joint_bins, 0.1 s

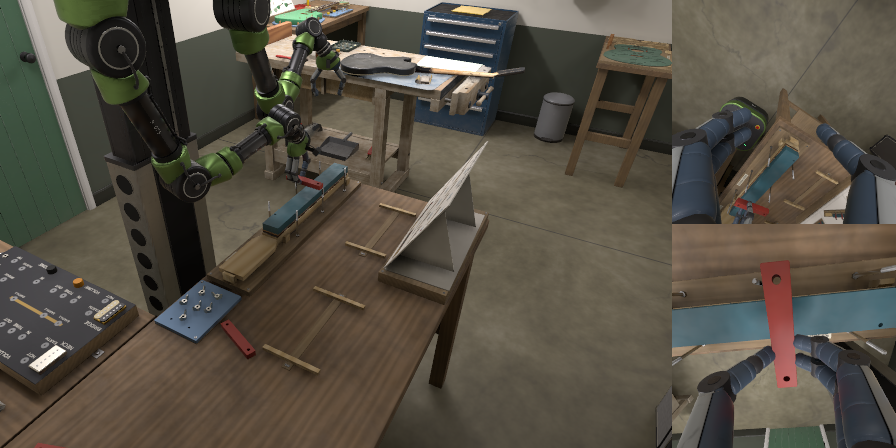R joints -74 12 95 11 -68 164, 205 289 1006, 0 0 -100, 0 -100 0, 17, tips 0 -17 145, 12 17 146, -12 17 146. L joints 98 19 111 39 -108 131, 78 700 1147, 0 0 -100, 87 50 0, 71, tips 0 45 145, 12 -43 146, -12 -44 146. Torso joints 782. Base. Camera 967 -877 1787, -39 72 -57, 88 48 2

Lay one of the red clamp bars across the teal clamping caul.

128 129 126 128 129 128 5 128 128 128 128 128 128 128 128 128 128 128 128 128 128 128 144 128 128 128 128 128 128 128 128 128 128 128 128 128
